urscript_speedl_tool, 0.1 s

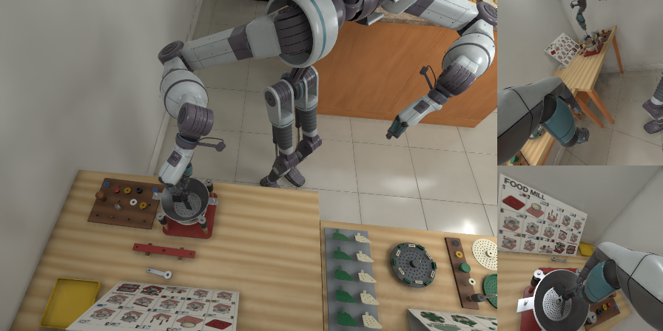R -195 873 413, -3 100 -5, -65 -6 -76, 0, tips 21 47 153, 24 70 154, 9 55 78. L 587 887 667, -3 100 1, 78 2 62, 23, tips 21 -28 153, 22 -88 154, 9 -54 93. Base. Camera 1113, 3 87 50, 100 -3 0

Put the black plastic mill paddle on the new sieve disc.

speedl(in_tool([0.006, -0.007, 0.053, 0.00, -0.01, 0.12]), a=5) # right
rq_move(255) # right
set_thumb([0.000, 0.000, 0.000]) # right
set_index([0.000, 0.000, 0.000]) # right
set_middle([0.000, 0.000, 0.000]) # right
speedl(in_tool([0.000, 0.000, 0.000, 0.00, 0.00, 0.00]), a=5) # left
rq_move(205) # left
set_thumb([0.000, 0.000, 0.000]) # left
set_index([0.000, 0.000, 0.000]) # left
set_middle([0.000, 0.000, 0.000]) # left
set_base([0.000, 0.000, 0.00])
